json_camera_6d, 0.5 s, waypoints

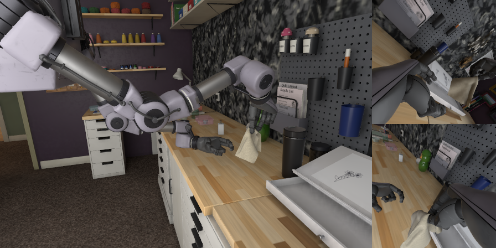R 239 18 788, -12 91 39, 68 -21 70, 0, tips 15 37 125, 21 50 126, 5 49 125, -12 41 59, -27 39 53. L 154 101 937, 35 26 -90, -94 12 -33, 60, tips 15 -9 125, 24 -84 125, 5 -84 125, -11 -40 66, -27 -37 60. Base. Camera 495, -4 -97 -26
{"right": {"position": [0.239, 0.018, 0.788], "rotation": [-0.722, -0.348, 0.598, 0.682, -0.213, 0.700], "gripper": 0.000, "thumb": [0.015, 0.037, 0.125], "index": [0.021, 0.050, 0.126], "middle": [0.005, 0.049, 0.125], "ring": [-0.012, 0.041, 0.059], "little": [-0.027, 0.039, 0.053]}, "left": {"position": [0.154, 0.101, 0.937], "rotation": [-0.025, -0.957, -0.290, -0.937, 0.123, -0.326], "gripper": 0.060, "thumb": [0.015, -0.009, 0.125], "index": [0.024, -0.084, 0.125], "middle": [0.005, -0.084, 0.125], "ring": [-0.011, -0.040, 0.066], "little": [-0.027, -0.037, 0.060]}, "base": [0.000, 0.000, 0.000]}

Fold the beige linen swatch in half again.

{"right": {"position": [0.239, 0.018, 0.787], "rotation": [-0.722, -0.348, 0.598, 0.682, -0.212, 0.700], "gripper": 0.000, "thumb": [0.016, 0.046, 0.123], "index": [0.021, 0.044, 0.123], "middle": [0.005, 0.047, 0.124], "ring": [-0.011, 0.041, 0.059], "little": [-0.027, 0.039, 0.054]}, "left": {"position": [0.153, 0.102, 0.937], "rotation": [-0.025, -0.957, -0.290, -0.938, 0.123, -0.325], "gripper": 0.060, "thumb": [0.015, -0.009, 0.124], "index": [0.024, -0.084, 0.125], "middle": [0.005, -0.084, 0.125], "ring": [-0.011, -0.040, 0.067], "little": [-0.027, -0.037, 0.059]}, "base": [0.031, 0.060, 0.000]}
